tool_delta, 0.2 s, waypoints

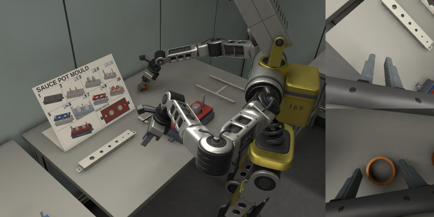R -108 915 1453, -48 86 16, 32 0 95, 75. L -60 761 825, -47 88 7, 14 0 99, 20. Base. Camera 944, 0 60 80, 100 -1 0

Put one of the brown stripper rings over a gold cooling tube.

R500500502500500500500 L500500500 B500500500
